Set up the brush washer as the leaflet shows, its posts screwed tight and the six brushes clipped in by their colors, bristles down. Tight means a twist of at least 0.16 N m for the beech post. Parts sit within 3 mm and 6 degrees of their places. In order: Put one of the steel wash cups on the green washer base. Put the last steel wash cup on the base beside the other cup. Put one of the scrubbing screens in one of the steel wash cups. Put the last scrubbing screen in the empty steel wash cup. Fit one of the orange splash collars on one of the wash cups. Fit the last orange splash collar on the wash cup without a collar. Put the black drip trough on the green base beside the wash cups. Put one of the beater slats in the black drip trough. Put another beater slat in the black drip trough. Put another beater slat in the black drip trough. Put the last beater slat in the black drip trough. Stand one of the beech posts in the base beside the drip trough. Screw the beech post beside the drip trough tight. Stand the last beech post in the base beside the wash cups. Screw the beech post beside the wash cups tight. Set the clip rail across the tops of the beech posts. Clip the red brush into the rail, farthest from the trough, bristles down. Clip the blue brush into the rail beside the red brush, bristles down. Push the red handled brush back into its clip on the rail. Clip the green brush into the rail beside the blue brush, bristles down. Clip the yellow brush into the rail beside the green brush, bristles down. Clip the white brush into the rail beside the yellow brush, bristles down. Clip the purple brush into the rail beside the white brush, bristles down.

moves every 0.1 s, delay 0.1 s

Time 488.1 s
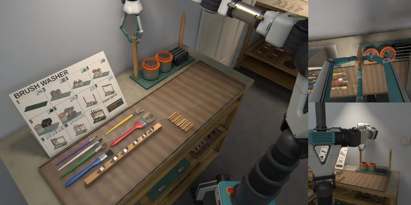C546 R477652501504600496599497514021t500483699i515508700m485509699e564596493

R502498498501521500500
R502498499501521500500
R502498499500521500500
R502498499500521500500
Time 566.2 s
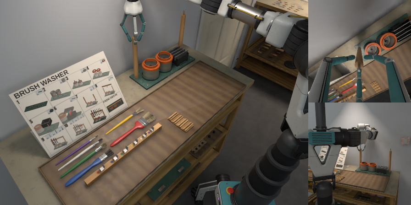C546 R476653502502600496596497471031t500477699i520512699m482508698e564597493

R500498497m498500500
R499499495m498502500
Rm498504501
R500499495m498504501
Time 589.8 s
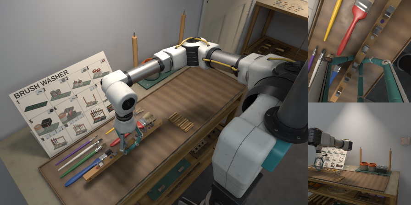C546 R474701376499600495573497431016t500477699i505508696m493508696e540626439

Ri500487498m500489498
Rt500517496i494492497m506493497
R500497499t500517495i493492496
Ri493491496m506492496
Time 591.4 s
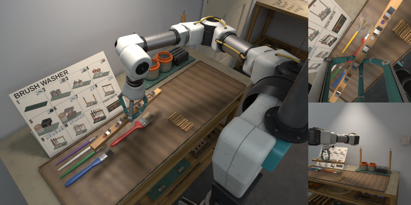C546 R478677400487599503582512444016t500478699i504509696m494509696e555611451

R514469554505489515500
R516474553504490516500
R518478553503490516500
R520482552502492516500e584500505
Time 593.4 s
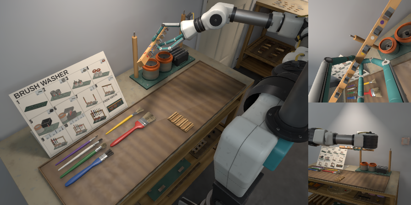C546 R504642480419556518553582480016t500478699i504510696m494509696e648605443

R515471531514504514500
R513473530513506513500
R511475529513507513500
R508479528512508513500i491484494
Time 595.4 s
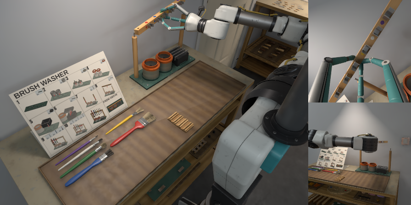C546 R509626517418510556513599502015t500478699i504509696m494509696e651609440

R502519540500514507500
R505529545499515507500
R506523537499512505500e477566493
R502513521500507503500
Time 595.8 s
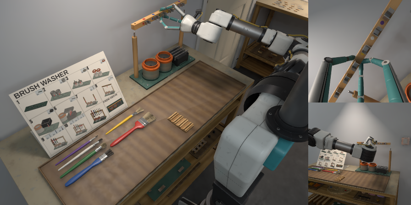C546 R509632529425505566507600500015t500478699i504509696m494509696e645626441

R500506509i492483494m508486495
hold
hold
hold
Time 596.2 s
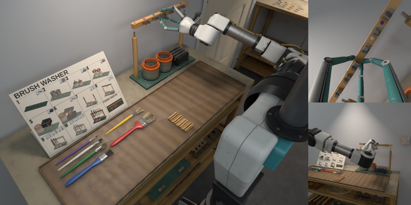C546 R510635534428504569505600500015t500478699i504509696m494509696e640636439

hold
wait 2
R499496497
hold
hold
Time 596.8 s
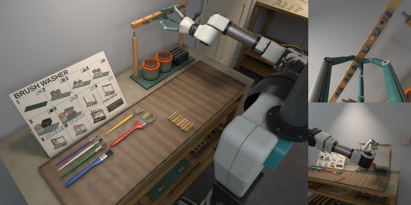C546 R510634534428504569505600500015t500478699i504509696m494509696e640637439

R500497498t500521493i493482494m507486495
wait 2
Re499505498
Re497513496
Re494522493
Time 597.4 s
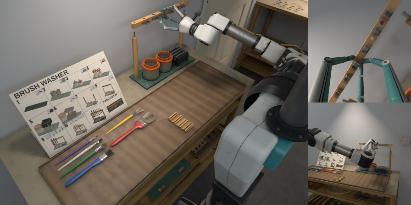C546 R509634534428504569505600500015t500478699i504509696m494509696e640637439

Re491527491
Re489530489
Re487531488
Re485532487
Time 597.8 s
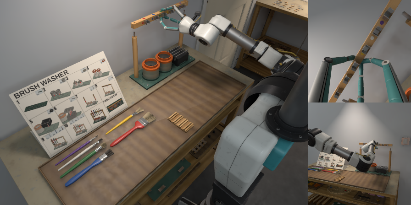C546 R509634534428504569505600500015t500478699i504509696m494509696e637645437

Re482533487
Re480534486
Re481529487
R500498498
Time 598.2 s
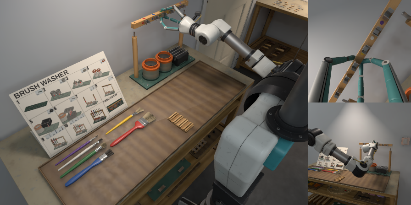C546 R510634534428504569505600500015t500478699i504509696m494509696e632656432

R500498498501500501500
hold
hold
hold
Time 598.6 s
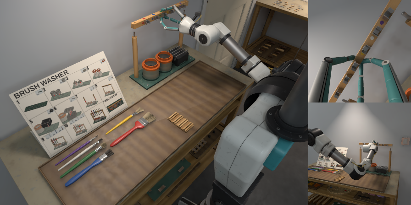C546 R510634534428503569505600500015t500478699i504509696m494509696e628661430

R499499497500501500500
R499500497
R497503496500502500500
R497506496500502499500
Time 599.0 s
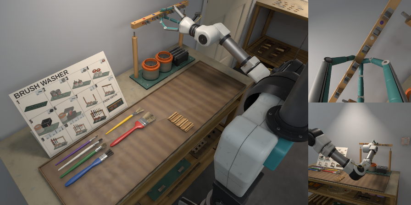C546 R510634534428503570504600500015t500478699i504509696m494509696e627662429

R497508496
R499508497
R500506497
R501504498i494481494m506486496
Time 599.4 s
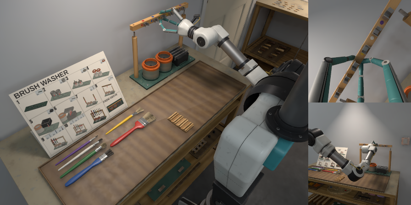C546 R509637533430504571505600500015t500478699i504509696m494509696e625665428

hold
hold
hold
R500498497
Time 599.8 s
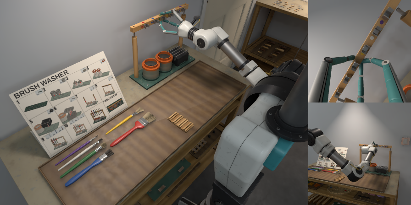C546 R509639533430504571505600500015t500478699i504509696m495509696e625665427

R500500497
R500501498
R500502498
R500503499
R500502498
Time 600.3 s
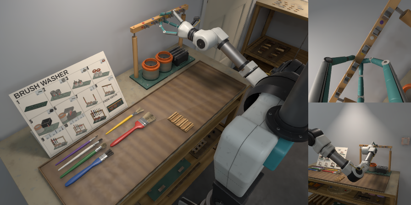C546 R509640533430504571505600500015t500478699i504509696m495509696e626666427

R500502498
R499501498t500520493i490488494m510489494
R499502498
hold
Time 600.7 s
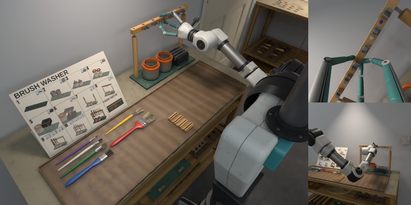C546 R509641533430504571505600500015t500478699i504509696m495509696e626666427

R500501498
R500502499i489486494m509487495
R500502499
R500502499
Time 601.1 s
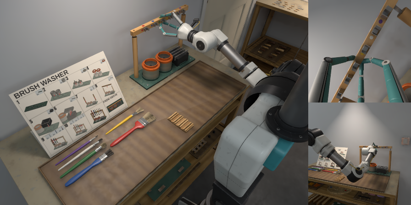C546 R509642533430504571505600500015t500479698i504509696m495510696e626666426

R500498498
R500497499
hold
hold
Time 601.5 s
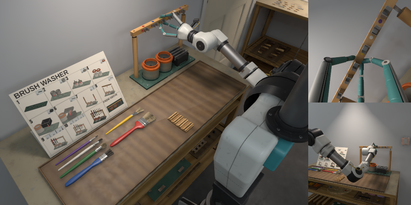C546 R509642533430504571506600500015t500479698i504509696m495510696e626666426

hold
hold
hold
R500497498
hold
R499497499t500519494i489486493m509486494
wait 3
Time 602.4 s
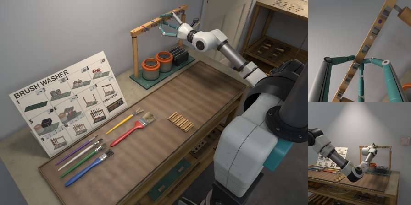C546 R509642534430504571506600500015t500479698i504509696m495510696e626666427

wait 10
Rm508485494
R501498497
hold
R500498498
hold
R500498499
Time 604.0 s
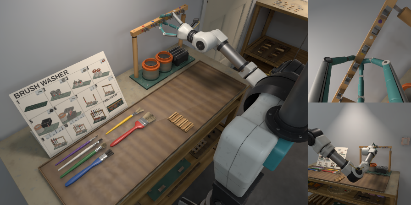C546 R509642534430504571506600500015t500479698i504509696m495510696e626666426

hold
hold
hold
R500498498
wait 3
R500498498
hold
hold
R499499498
hold
hold
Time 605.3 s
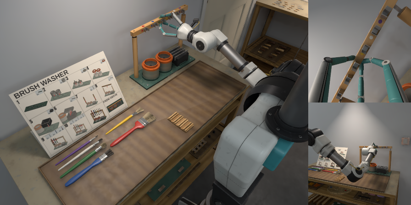C546 R509642534430504571505600500015t500479698i504509696m495510695e626666426

R499499497
R499499497
hold
R500499497
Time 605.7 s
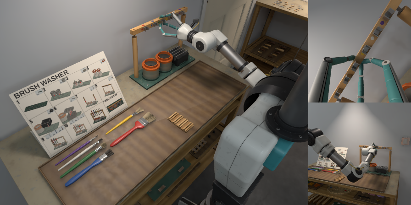C546 R509643534430504571505600500015t500479698i503510695m494509695e625666426

hold
R500499497
hold
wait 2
R499498497
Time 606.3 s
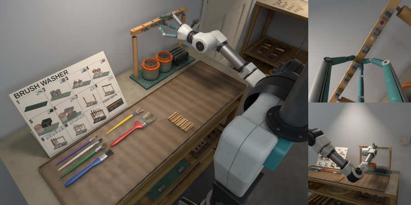C546 R509643534430504571505600500015t500479698i504509695m495509695e625666426

hold
hold
Rt500519495i490485493m509484494
hold
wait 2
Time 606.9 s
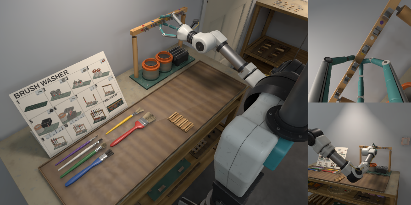C546 R509643534430504571505600500015t500478699i504509695m495509695e625667426

R499498497
R499500497
R500501498
R500503498
R500504498i490486494m508486495
R500504498
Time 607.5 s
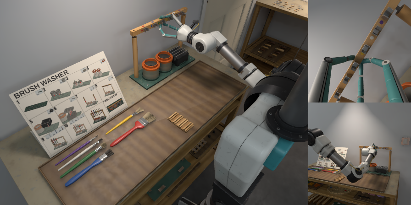C546 R509644534430504571505600500015t500478699i504509695m495509695e625667426

R500504498
R500504498
R500504498
R500502498
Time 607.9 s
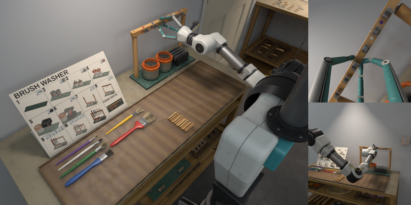C546 R509646534430503571505600500015t500477699i504508695m495508695e625667426

R500501498
R500501498
hold
R500500498
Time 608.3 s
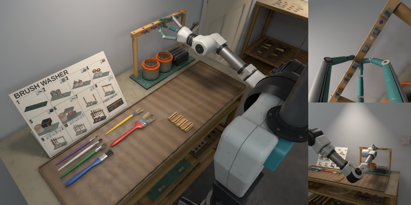C546 R509646534430503571505600500015t500477699i504508695m495508695e626667425

R500501499
hold
R500502499
hold
Ri492487495
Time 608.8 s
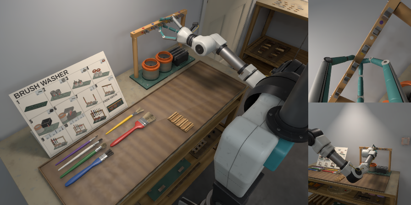C546 R509647534430503571505600500014t500477699i504508695m494508696e626667425

R500497498500500500500
hold
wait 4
Rt500513496i495491497m505492497
Rt500502500i499498500m501499500
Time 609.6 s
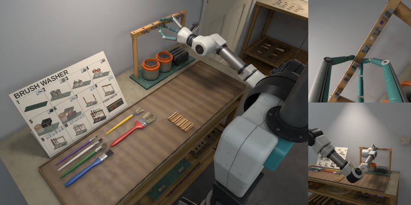C546 R509647534430503571505600500016t500477699i504509696m494509696e626667425

Rt500499500i501500500m499500500
Rt500498500i501500500m499500500
Rt500498500i502500500m498500500
R499498498t500498500i502501500m498500500
Rt500493500i513505501m487505501
Rt500488500i525509502m477508502
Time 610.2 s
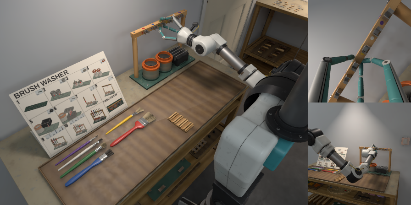C546 R509647534430503571505600500021t500474700i506510696m492510696e626667425

Rt500487500i526509503m474510503
Rt500493500i516505502m486506502
Rt500499500m495502501
hold
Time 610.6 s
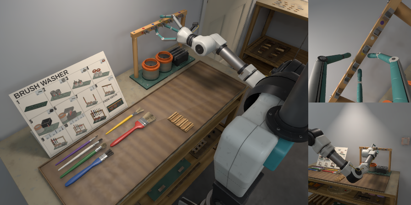C546 R509647534430503571505600500065t500460700i532519699m466520699e626667425

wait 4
R500499498
hold
hold
R505499491e507506497
R511501483501500499500
R518503471502498497500
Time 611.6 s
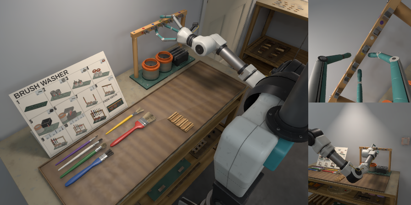C546 R509647534430503571505600500064t500461700i533519699m466519699e626667425

R521504462504497494500
R517504453506494490500
R508504448508491485500
R496502448509488482500e545461504
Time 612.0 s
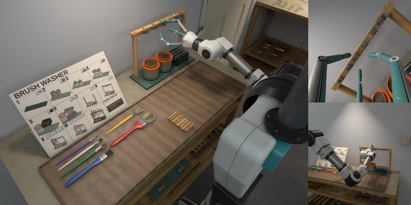C546 R515649523428505569510599504064t500461700i533519699m466519699e635669419

R485501451509487480500
R476502454509487479500e524456522
R470504457509487479500
R468505460510486479500
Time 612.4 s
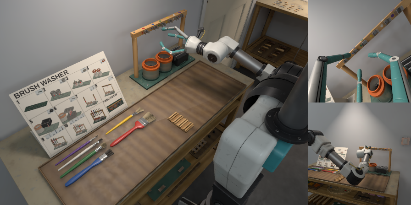C546 R512651507422514561529594516064t500461700i533519699m466519699e646659421

R467507461510486479500
R470509461510485480500
R472511460510485480500
R473514460510485480500
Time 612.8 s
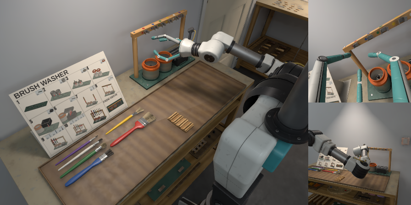C546 R502655494418526551546583532064t500461700i533519699m466519699e646649429

R473517459510485481500t500503500i498499500m502499500
R474519458510484481500t500505500i496498500m504498500
R476519458510484482500t500505500m504498500
R479521458510483482500t500505500i496497500m504497500
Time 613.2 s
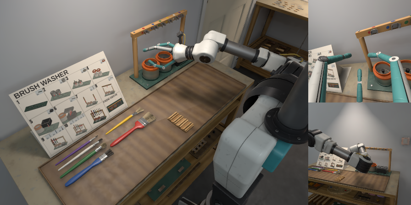C546 R494661481417538541555567549060t500464700i532518699m468519699e642643436

R482523457509482482500t500505500i496497500m504497500
R483524457509482482500t500501500i500499500m500499500
R484524458509482483500t500506499i493496499m507496499
R484523459509481483500t500501500i498499500m502499500
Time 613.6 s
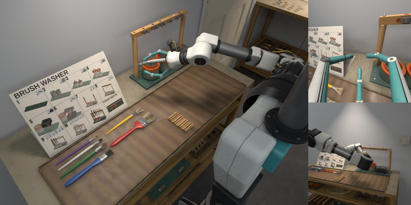C546 R489670468419550531556550566049t500470700i527515699m472516699e637642440

R484522460508481483500t500506499i493497499m507497499
R486520461508480483500t500498501i502501501m499501501
R487519462507480484500t500498500
R488517464507480484500
